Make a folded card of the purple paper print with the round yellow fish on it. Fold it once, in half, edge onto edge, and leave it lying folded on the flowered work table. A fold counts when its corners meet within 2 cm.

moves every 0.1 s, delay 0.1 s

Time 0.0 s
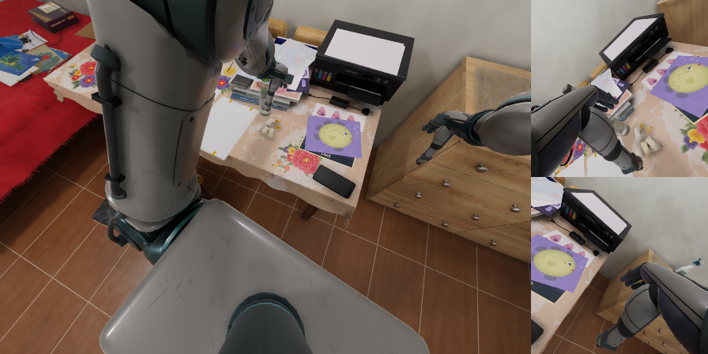C565 R609608321500600499546500589093t515490622i521603619m504605623r487605619l472601598e599523220 L510613372500600500454500411093t515510622i521396619m504395623r487394619l472398598e493512285

hold
Lt500502500i500498499m500499500
Lt500509498i500490495m500494497r500497499l500499500
Lt498518493i500480488m500485491r500491495l499494496
Lt500522487i500476483m500479486r500480487l499489492
Lt502518485i500485486m500481485r500481486l498484485
Lt500509491i500493492m500490491r500486488l498485485
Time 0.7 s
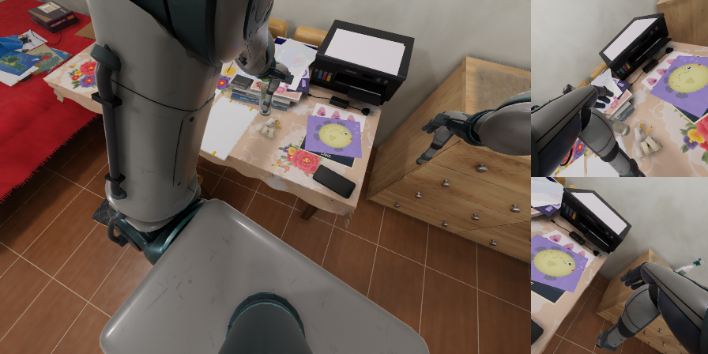C565 R609608321500600499546500589093t515490622i521603619m504605623r487605619l472601598e599523220 L510613372500600500454500411093t516535608i521371602m504372607r487374606l470384587e493512285

Lt500503495i500498496m500494493r500495494
Lr500495495
Lm500498498l499497496
Rt507504501i500503499m500501500
Rt534523501i501509496m500510498r500504498 Lr500499499
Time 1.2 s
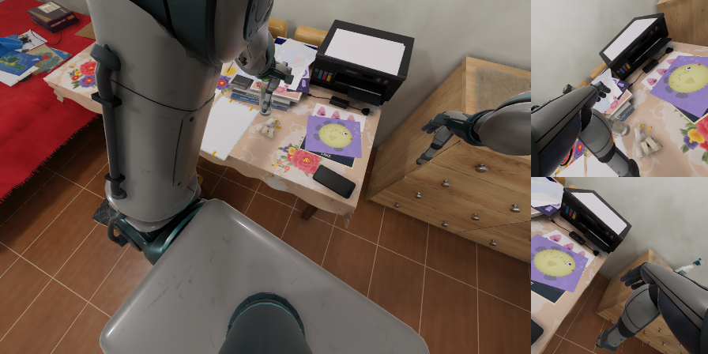C565 R609608321500600499546500589093t520493623i521605618m504606623r487606619l472601598e599523220 L510613372500600500454500411093t515537605i521370599m504368603r487368600l468376577e493512285

Rt556553489i503523487m500522492r498514493l497504497
Rt550578469i505529479m500531485r497523486l494509493
Rt514585455i504525479m501534477r496528478l491515487
Rt484564462i503514486r497519484l492514485
Rm500510490r498510491
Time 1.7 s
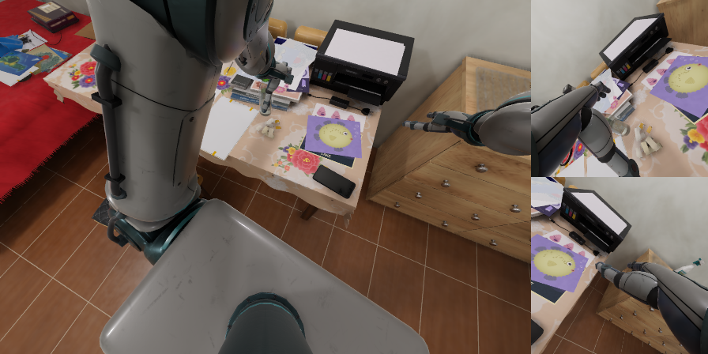C565 R609608321500600499546500589032t566596578i527639594m505648599r483637597l462618584e599523220 L510613372500600500454500411093t515537605i521370599m504368603r487368600l468376577e493512285

Rt488512493m500503496r499505494l498503495
Rt494504498i500501499l499501499
Rt497501501 Le493498502
Rt497501500r500501498 Le483494506
Rr500501498 Le478493508
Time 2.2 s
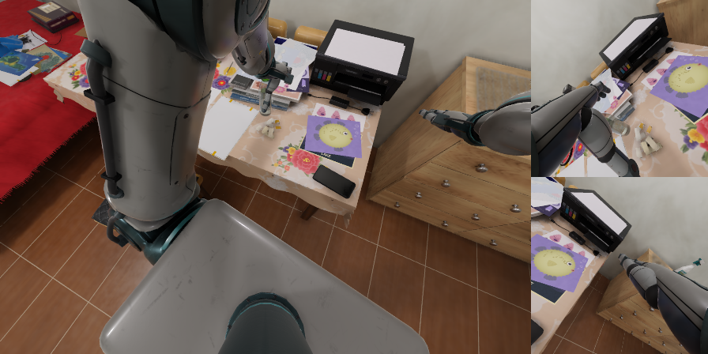C565 R609608321500600499546500589026t556604575i527640593m504650597r482642593l460620581e599524220 L510613372500600500454500411093t515537605i521370599m504368603r487368600l468376577e489511286

L499500500e479494508
R498501498500498500500 L506501500501499500500e485497507
R496503495500493500500 L521503500503497499500
R494505492500488500500 L534505500506495497500
R493507489500485500500 L543507500508494497500
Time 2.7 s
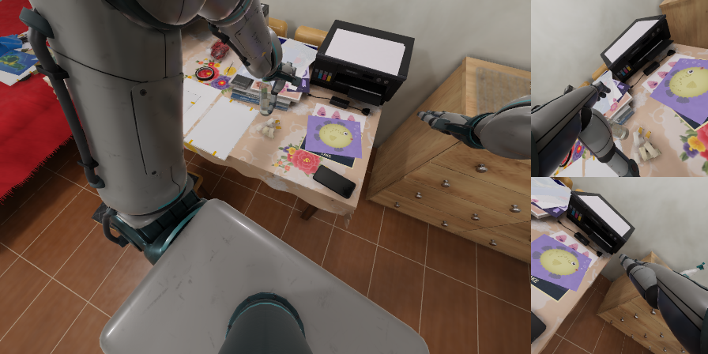C565 R606609318501600499534500594026t555604574i527640593m504650597r482642592l460620581e601526217 L521615372503600506459507409093t515537605i521370599m504368603r487367599l468376577e482510291

R491507489500484500500 L545507500508494497500e486508528
R490506490500484500500 L545506501508494496500
R491507489500484501500 L547506501506494497500
R491508488500484501500 L549506501503494499500
R492508488500484501500 L550506501499496501500e538517500
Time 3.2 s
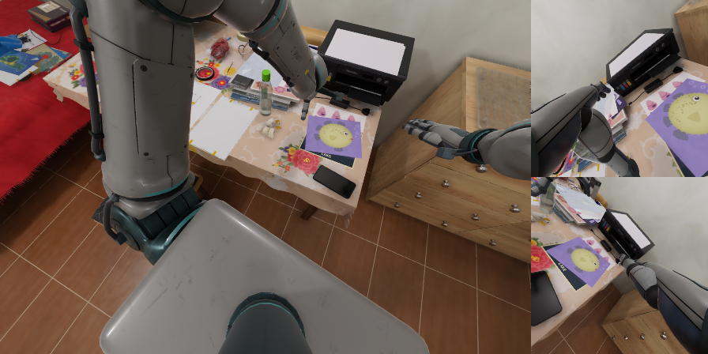C565 R601613312500600500504500600026t555604574i527640593m504650597r482642592l460620581e610535207 L546618373505599516470517406093t515537605i521370599m504368603r487367599l468376577e489516298

R491507488500484500500 L549506502494497501500e520521517
R490506490500485500500 L548507503492496501500e512525526
R492505493500488500500 L546507503491496502500e513530528
R496503495500492501500 L543506502492497502500e515531523
R499502497500497501500 L535504501494498501500
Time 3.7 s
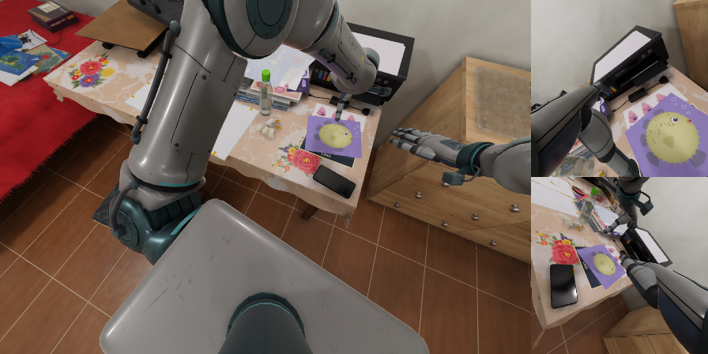C565 R598616308500600500482500598026t555604574i527640593m504650597r482642592l460620581e614544202 L569621374500600503475503403093t515537605i521370599m504368603r487367599l468376577e498530310

R500500499 L522502500496498501500
L508501500
hold
hold
hold
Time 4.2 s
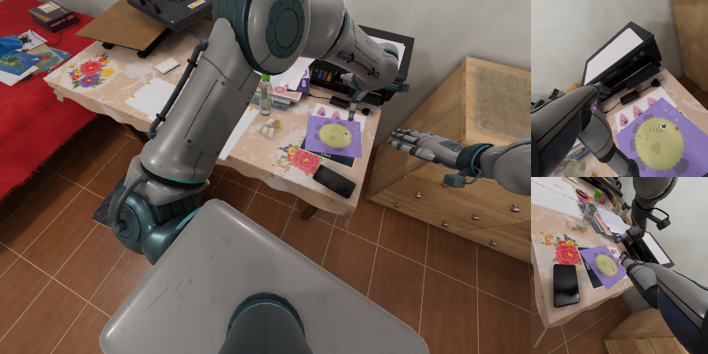C565 R597616308500600500482500598026t555604574i527640593m504650597r482642592l460620581e615544202 L575622374499600499477499403093t515537605i521370599m504368603r487367599l468376577e501535312

R501501500 L501501501
R500506500e501507500 L500505501e499506501
R500513500e501515499 L500513500e499513501
R500519500e500519500 L500520500e500519500
R500524500e500521501 L501524500e501521499
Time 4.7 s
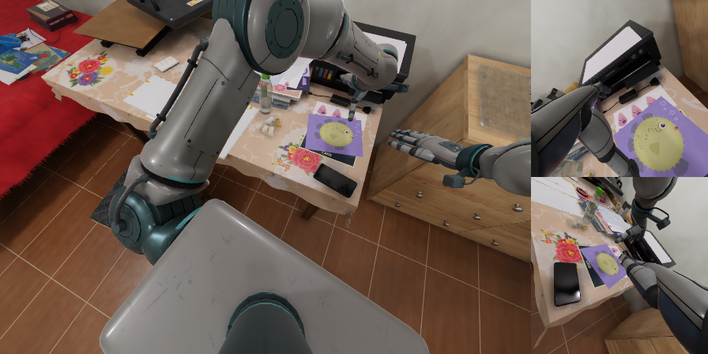C565 R598616308500600500482500598026t555604574i527640593m504650597r482642592l460620581e615545202 L575622375500600499477499403093t515537605i521370599m504368603r487367599l468376577e501536313

R500526500e500522501 L500526500e502522500
R500523500e500520501 L500522500e500520500
R500520500e500520500 L500520500e500520500
R500519500e500520500 L500519500e500520500
R500520500e500520500 L500520500e500520500
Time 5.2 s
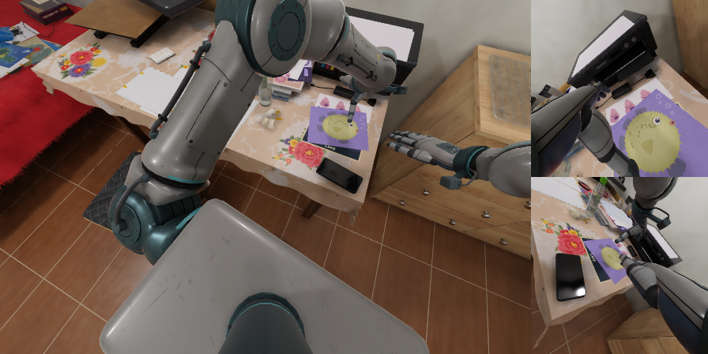C565 R598618308500600500482500598026t555604574i527640593m504650597r482642592l460620581e615544202 L575624374499600499477499403093t515537605i521370599m504368603r487367599l468376577e502535313

R500519500e500520500 L500519500e499519500
R500519500e500520500 L500519500e499519500
R500519500e500520500 L500519500e499519500
R500519500e500519500 L500519500e500519500
R500518500e500519500 L500518500e500518499
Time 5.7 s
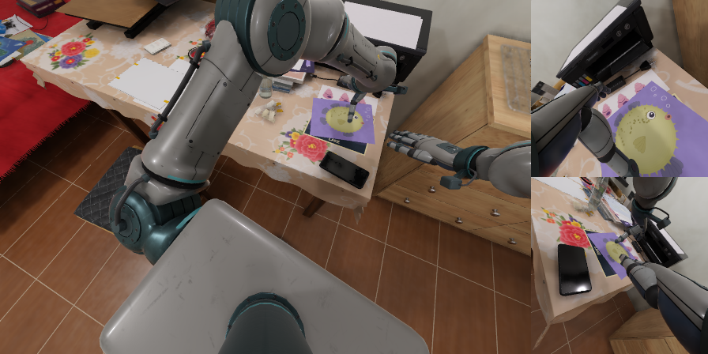C565 R598618308500600500482500598026t555604574i527640593m504650597r482642592l460620581e615544202 L575624374500600499477499403093t515537605i521370599m504368603r487367599l468376577e501535313

R500516500e499518499 L500516500e499517499
R500511500e499517498 L500512500e497516500
Le498508500
hold
R500500500
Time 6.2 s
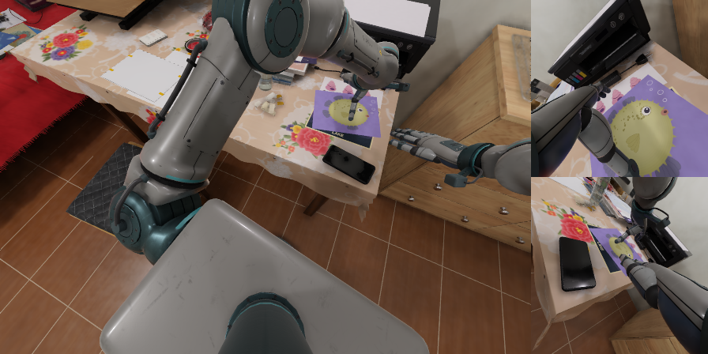C565 R598615308500600500482500598026t555604574i527640593m504650597r482642592l460620581e615545201 L575621375500600499477499403093t515537605i521370599m504368603r487367599l468376577e501535312

hold
hold
R486509505500498500500 L500505501
R471518510500496500500 L500509501
R462526513500495500500 L499513503
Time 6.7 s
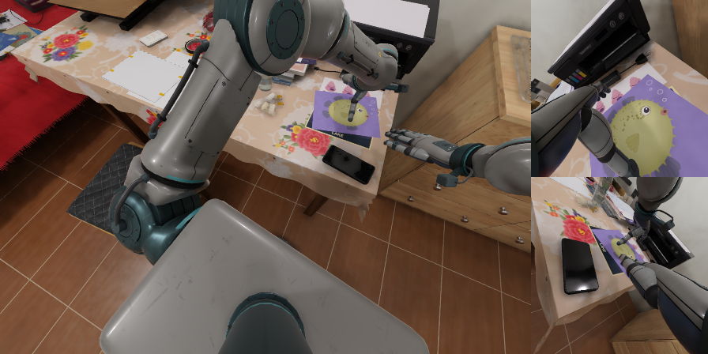C565 R590621311500600500479500598026t555604574i527640592m504650597r482642592l460620581e614543207 L575624375499600499477499403093t515537605i521370599m504368603r487367599l468376577e501536313

R462529514500496500500e493489539 L499513503500500499500
R473528512e493493535 L500511502
R485524509500499500500 L500508501
R494514505
R499505502
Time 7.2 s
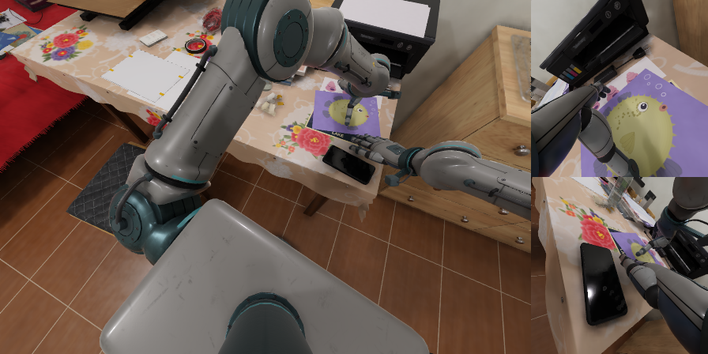C565 R579632315500600499475501597026t555604574i527640592m504650597r482642592l460620581e611539222 L575628376500600499477499403093t515537605i521370599m504368603r487367599l468376577e503539313

R500500500501500500500
hold
hold
L501501500
L501503500
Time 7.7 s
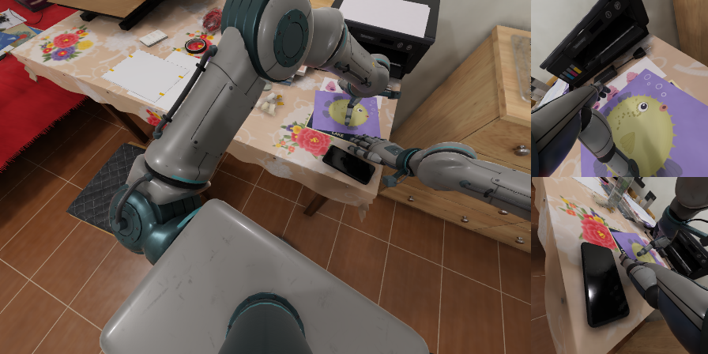C565 R579632315500600500475500597026t555604574i527640592m504650597r482642592l460620581e611539222 L575629376500600499477499403093t515537605i521370599m504368603r487367599l468376577e503539313

L500504500
L500504500
L500505500
L500505500
L500505500
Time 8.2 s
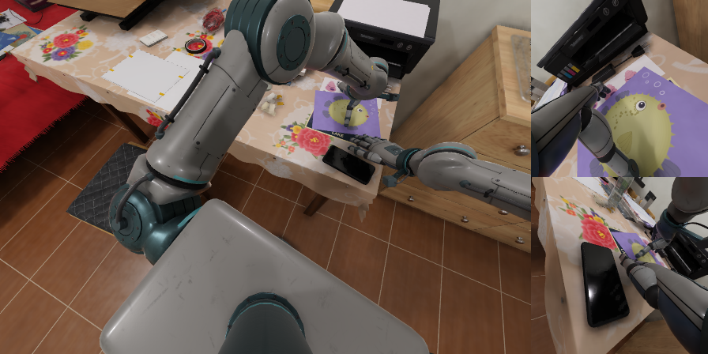C565 R579632315500600500475500597026t555604574i527640592m504650597r482642592l460620581e611539222 L575631376500600499477499403093t515537605i521370599m504368603r487367599l468376577e504540313

L500505500
L499505500
L500500500
hold
L500500500
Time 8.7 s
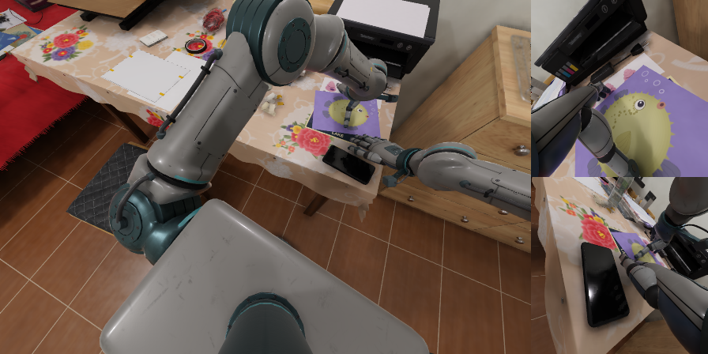C565 R579632315500600500475500597026t555604574i527640592m504650597r482642592l460620581e611539222 L575631376500600499477499403093t515537605i521370599m504368603r487367599l468376577e504540314

hold
hold
hold
R500507500
R500513500
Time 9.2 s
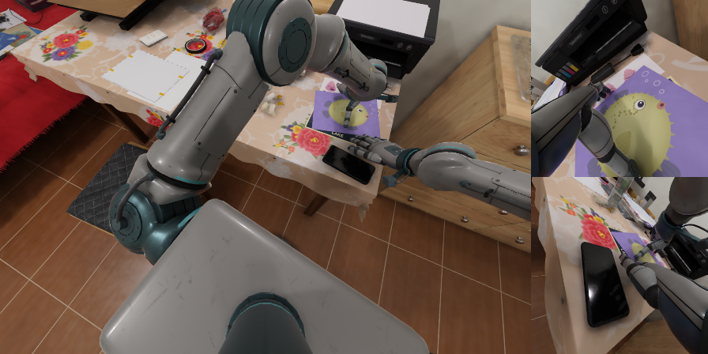C565 R579633315500600500475500597026t555604574i527640592m504650597r482642592l460620581e610539223 L575631376500600499477499403093t515537605i521370599m504368603r487367599l468376577e504540313

R500514500 Lt499500500
R500511500
Rm500498503
Ri500498502m500496506
Rm500495507
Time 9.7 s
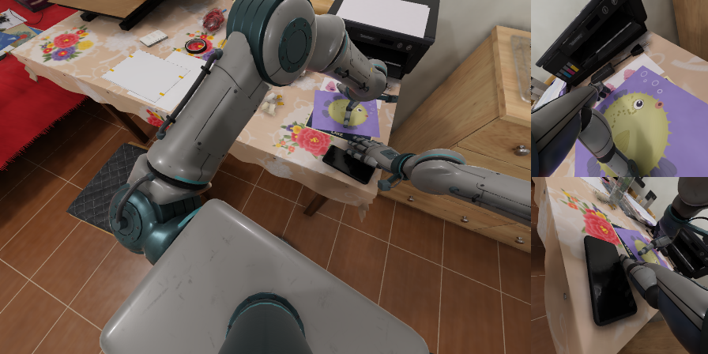C565 R579637316500600502475498597028t555604574i527640593m505653592r482643592l460620581e610539225 L575631376500600499477499403093t514537605i521370599m504368603r487367599l468376577e504540314

Ri500499501 Lt501500500
R500504499i500501499m500494508
Rm500493508 Lt501494504i500506506m500506506r500507506l502505506
L500501502t500490509i500512511m500512511r500513511l503509511
Rm500492509 L501501503t500488510i500512510m500513510r500512510l503508510
Rm500491510 L501502503t500488509i500513510m500515511r500512509l502507508
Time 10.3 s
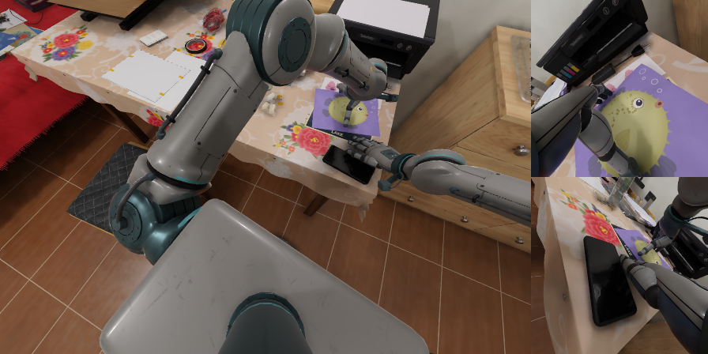C565 R579637316500600502475498597028t555604574i527641592m504653593r482643592l460620581e610539226 L575630377501600500477500403093t515532610i521382610m504375611r487380610l471385587e504540314

Ri500500499 L500504503499500501500i500513508m500516510r500512508l501509508
Rm500490511 L500503503t500490506i500513508m500516510r500512508l500511509
Ri500499500m500490512 L500504502t500488506i500513507m500518509r500512506l500511508
Ri500500501m500489512 L500504502t500490505i500513505m500518506r500515503l500510506
Rm500489512 L500504502t500491504i500513504m500519505r500515501l501510505
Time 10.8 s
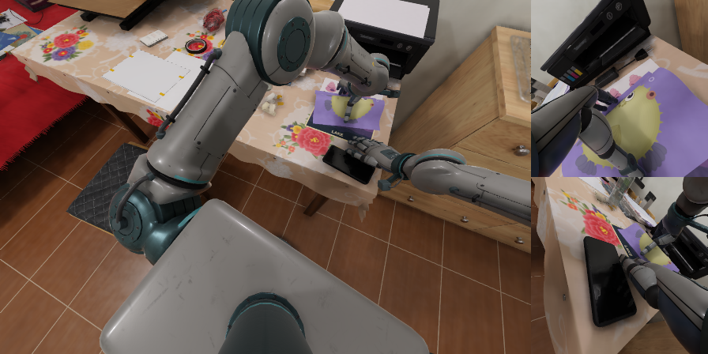C565 R579636316500600502475498597027t555604574i527640592m504652594r482643592l460620581e610539226 L576628379500600501477501403093t515521617i521398620m504387620r487397619l472399599e504540314

Rm500488512 L501504502t500492503m500516503r500505500
Rm500488513 L501503502t500490504r500504500l500502502
Ri500500499 L501503502t500488502m500510501
Rm500488513 L501503502t500486502l500500501
L500502503t500488501m500507501l500502501
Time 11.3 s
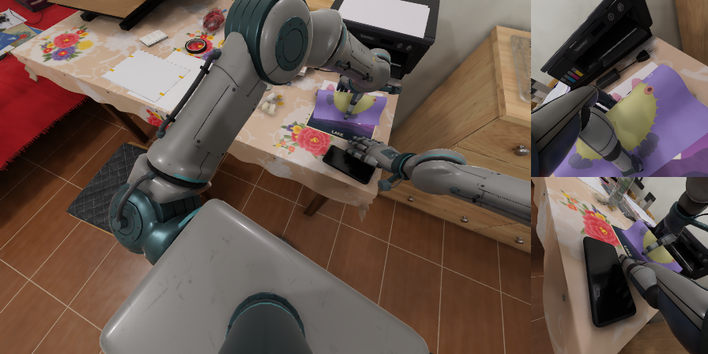C565 R579636316500600503475497597027t555604574i527641592m504651595r482643592l460620581e610539225 L576627380500600500477500403087t515506622i521407622m504401622r488406620l472405602e503541315

Rm500487513 L500502504t500493501m500506501
Ri500499500 L501502504t500495500
Rm500487514 L501502503t500494500i500502500m500502500r500504500l500503501
L501502503t501482500i500509501m500505500l500504501
L501503503t501473498i499515502m500509500r500507500l500506502
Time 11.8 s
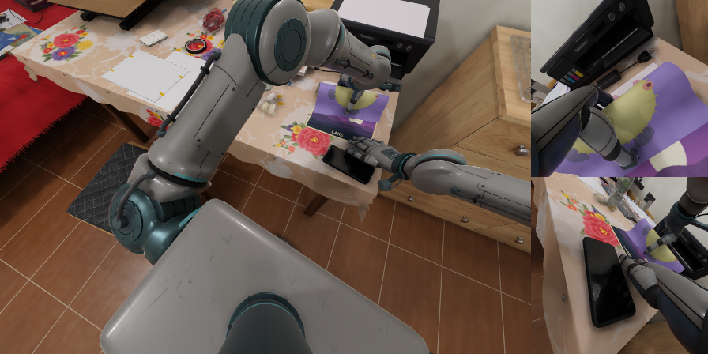C565 R579636316500600503475497597026t555604574i527640592m505650596r482643592l460620581e610539225 L576627382500600499477499403072t515496622i521410622m504407623r488409620l472409603e503542316

Ri500500501m500487513 Lt501482499i500511502r500506500l500505502
Ri500501500 Lt500494500i500505501r500506500l500505502
L501502501t500506501i500499500r500505500l500504501
Rm500487513 Lt499508501
Lr500503500l500503501
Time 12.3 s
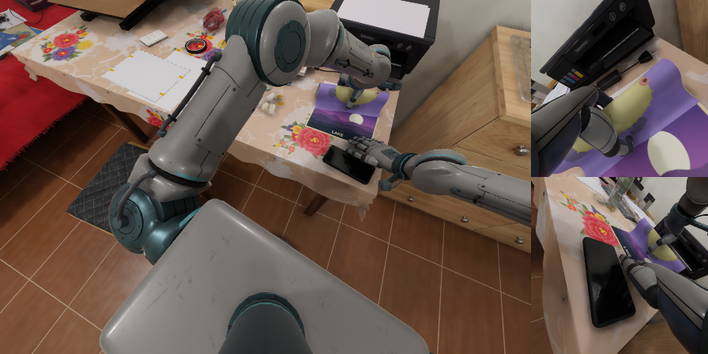C565 R579636316500600503475497597027t555604574i527641592m505650597r482643592l460620581e610539225 L576627382500600499477499403051t515483622i521419624m504414623r488417620l472416606e503543316

L500503500m500502500r500504500l500503501
Ri500500499m499486513 Lt500503500
Lt500503500l500502500
Ri500499500 Lt500503500
Lt500503500
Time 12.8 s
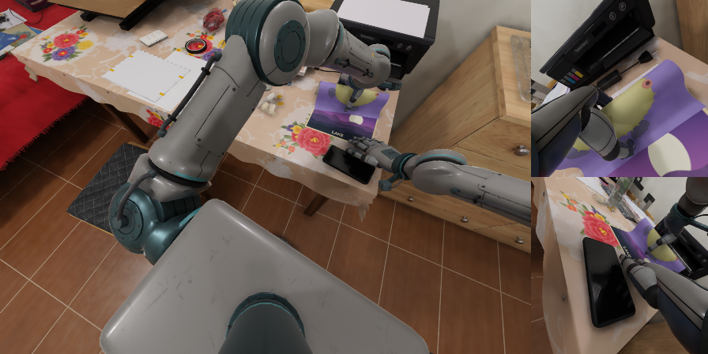C565 R579636316500600503475497597026t555604574i527640592m504649597r482643592l460620581e611539225 L576627382500600499477499403056t515487622i521418624m504414623r488421620l472420606e503543316

Ri500500501
Ri500499501
Ri500500501m500487513 Lt500499500i500501500m500502500
L501501500t501489498i500506499m500505499
R500505498 L501500501t501478496i500512499m500508499
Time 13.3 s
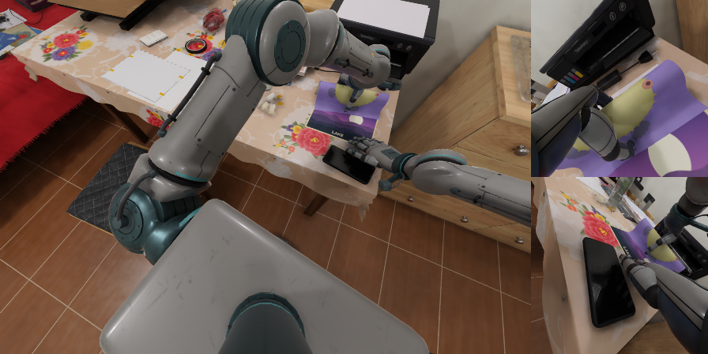C565 R579636316500600503475497597026t555604574i527640593m504649597r482643592l460620581e611539225 L576627382500600499477499403052t515485622i521420624m504416623r488421620l472420606e503543316

R500497498m500487513 L501499502t502471492i500516498m500510499r500502500l500501501
R500488498i500501499 L501499502t502476492i500516497m500511498r500506500l500505501
R500479498i500500499m500491509 L501498502t502483494i500514497m500512498r500509500l501509501
R503474499m500497503 L500498501t501490497i500511497m500511498r500510500l501510501
R511476499499502500500m500506494 L500498500t500494499i500508498m500508499r500508500l500509500
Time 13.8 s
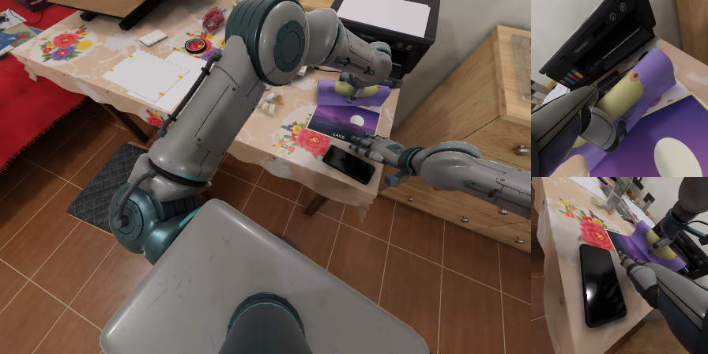C565 R580628315500600500475500597020t555604574i527640592m504638609r482643592l460620581e610537220 L576626383500600499477499403002t518454614i521441620m504433620r488430620l473428608e503543317

R520481498499504500500m500509492e506506482 Lt500494498i500509498m500506500r500507500l500507500
R525486498499504500500m500507493 L500499501t500493498i499510498m500505500r500505500l500505500
R527488498500504500500m500506493 L500499501t500492497i499511497m500504500r500505500l500504500
R527488498500505500500i500500501m500503496 L500499500t500490496i499513497m500504500r500504500l500504500
R528488498500505500500m500503496 L500499499t501489495i500514496m500505499r500504500l500504500
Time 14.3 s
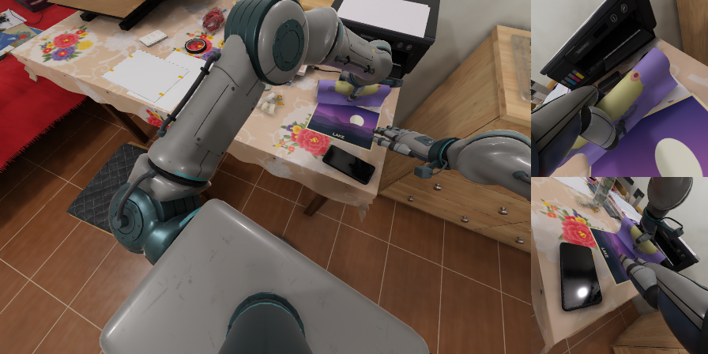C565 R594618314500600500484500599026t555604574i527640592m504649598r482643592l460620581e613541211 L576625383500600499477499403000t517453615i520440622m504440621r488440620l472438608e503543316

R528489498500505500500m500501498 L500499500t501488495i500516495m500506499r500504500l500504500
R527490498500505500500 Lt501486493i500517494m500507498r500504500l500504500
R522491498i500500499 L500500500
R515494498500502500500i500501499
R508497499
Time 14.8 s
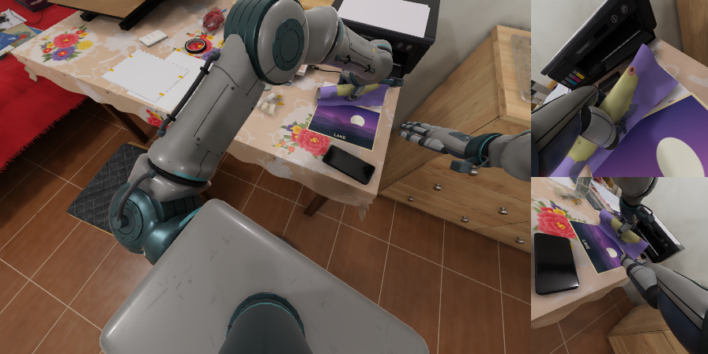C565 R605614313500600500490500599026t555604574i527640592m504650597r482643592l460620581e614543206 L576625383500600499477499403000t519453616i523440622m504443621r488444620l472442608e502543316

R502499500499501499500 Lt500487494
Ri500499501 Lr500501500
R500500501500500500500i499500500 Li498516495m501504499l500501500
R500501500i500499500 Lt500488495
Lt500489495
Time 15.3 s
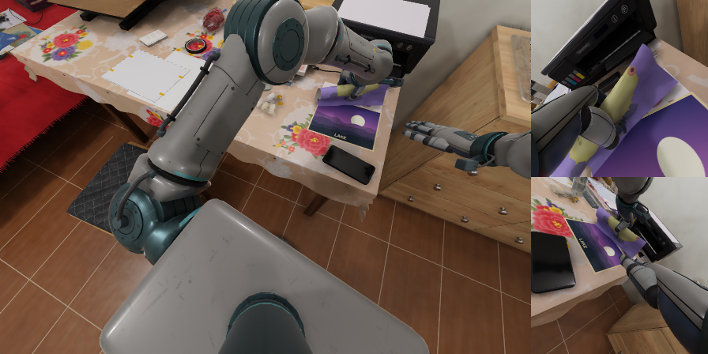C565 R606614313500600500491500600026t555604574i527640592m504650596r482643592l460620581e614543206 L576625383500600499477499403000t519453616i523440622m504442622r488445620l472443607e502543316

Lt499490496i498515495m500505498r500502500l500502500
Lt499493498i498513496m500504499
Ri500500501 Lt498495499i498512496m500503499
Lt499497499i498510497
Ri500501500 Lt499497500
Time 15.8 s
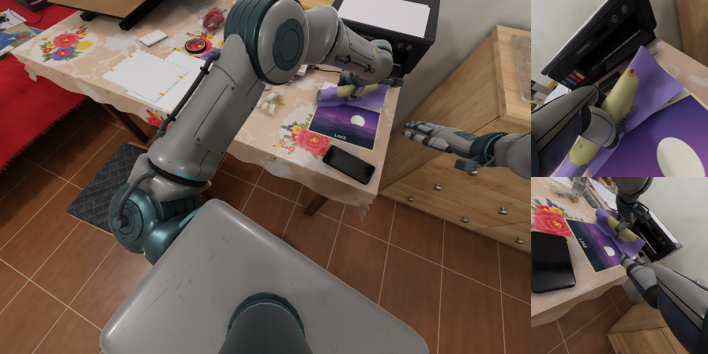C565 R606614313500600500491500600026t555604574i527640593m504650596r482643592l460620581e614543206 L576625383500600499477499403000t517455618i522442622m504443622r488446620l472445607e502543316

Lt500495498
Lt500492497i499510497m500503499
hold
Ri500500499 Lt500493497
Lt500495498i500508497m500502499r500501500
Lt500498500i500506498m500501500l500501500
Lt500499500e492505509
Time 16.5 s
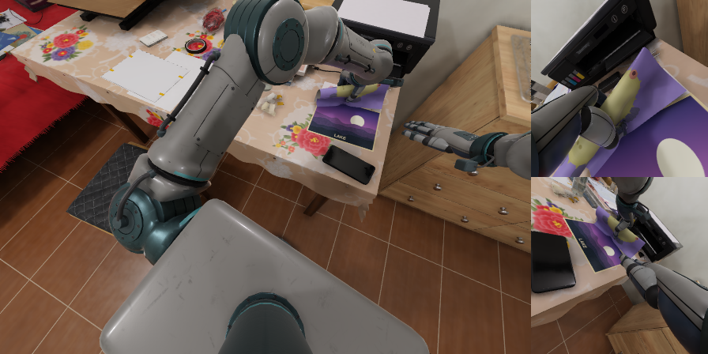C565 R606614313500600500491500600027t555604574i527641591m504650596r482643592l460620581e614543206 L576625383500600499477499403000t516456619i521443622m504443622r488447620l472445607e502543316

Lt500496498i499507498m500502499e486509516
Lt501492497i499508498m500503499e485511517
L500501500e486513516
Lt501492497e487515515
Lt500495498i500506498r500501500l500501500e487516514
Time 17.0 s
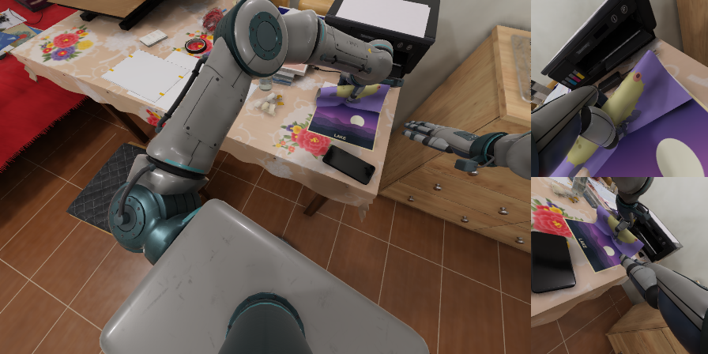C565 R606614313500600500491500600027t555604574i527641591m504650596r482643592l460620581e614543206 L576625383500600499477499403000t516458620i521444621m504444622r488447620l472446607e495549325

Lt500498500i500504499m501501500e488518514
R500499501 L499499500t500500501i500503499m501500500e488516512
R500499505 L499492500505501498500t500501501r500501499e489502506
R499499510 L500486498511503497500l500501500e489487500
R498499513 L500484495515505496500t500501500i500501499r500502500e490480497
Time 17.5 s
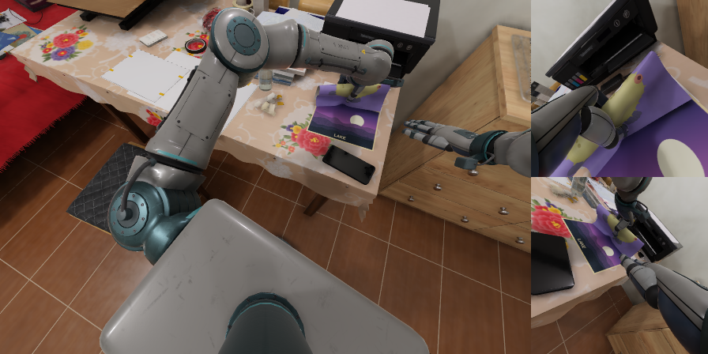C565 R606613316500600500491500600027t555604574i527641591m504650596r482643592l460620581e614542208 L576621383502600508475508403000t516460621i521445621m505444622r488449619l472447607e489552329

R498498514 L499487495516505496500i500501500r500501500e491482497
R499499514 L499492494516506496500e493486497
R499498515 L500496494517507496500t500498500i500501500e494489497
R498498515 L499499494516507497500t500495499i500503499m500501500e496493498
R498498515 L499499494516507497500t500497499i500502499e497497500
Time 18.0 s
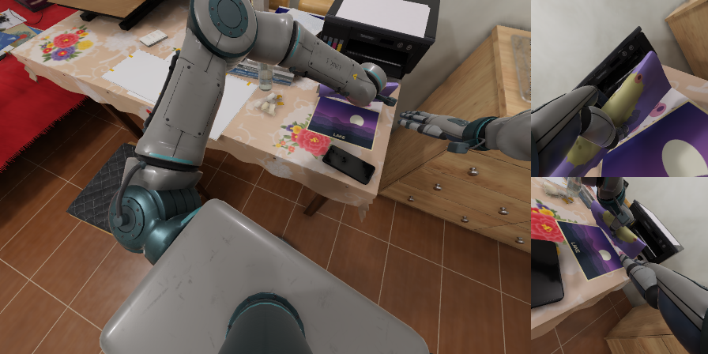C565 R605613324500600500491500600027t555604574i527641591m504650596r482643592l460620581e612541217 L576617380513591539465541416000t515460621i521445621m505444622r488450619l472448607e485544328

R498499515 L499499493516507496500t500499500i500501500
R499499515 L500499493516507496500
R499498515 L499500494516507496500
R499498515 L499503493516507497500r500501500
R499499514e498503513 L498508491515506498500t500500499l500501500
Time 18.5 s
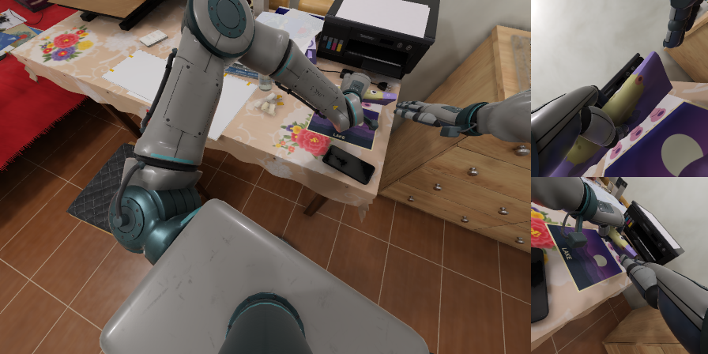C565 R604612332500600500491500600027t555604574i527641591m504650596r482643592l460620581e611540225 L576616378524576561459564435000t515460622i521445621m505445622r487450619l472448607e484546328

R499498514e499504511 L497513488512505500500t499500500
R499499511 L496518488506503502500
R499499508 L495519490502501504500m499500501
R499500504 L497512494
L499505498
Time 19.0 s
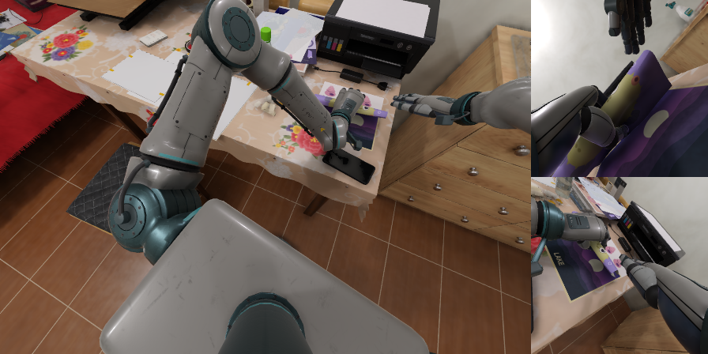C565 R603611337500600500491500600027t555604574i527641591m504650596r482643592l460620581e610541229 L574623373525569568454570445000t515461622i521446621m504445623r487450619l472449607e487550329

Lr500501500
Lt500499500
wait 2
R488506502 Ll500501500
R475514503
R472524503
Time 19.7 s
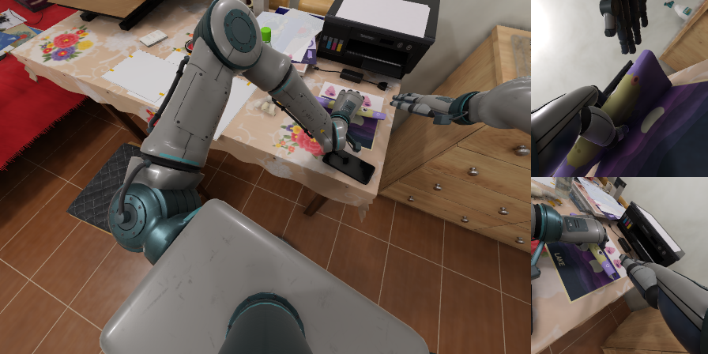C565 R598614338500600500491500600027t555604574i527641591m504650596r482643592l460620581e608540231 L574624373525570567454570445000t515461622i521446621m504445623r487451620l472449606e487550329

R476530502
R486529500
R494525498
R498522497e500505506
R499521497e500505506
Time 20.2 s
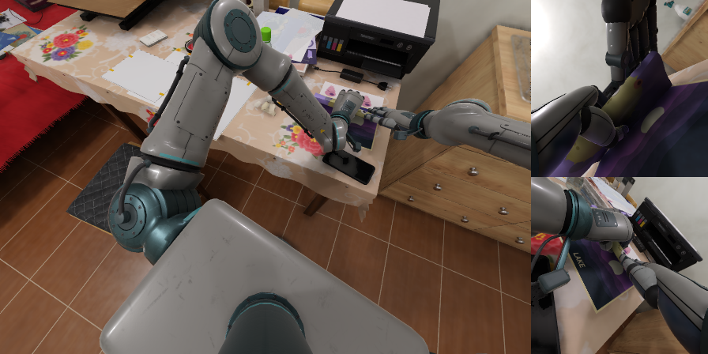C565 R591627337500600500491500600027t555604574i527641591m504650596r482643592l460620581e606540238 L574624373525570567454570445001t515461622i521446621m504445623r487451620l472450606e487550329

R499519497e499503506 Lm500501500
R498517497e498502506
R499513498e498502505 Lr500501500
R499510499e499502505
Rm500499502 Li500501500
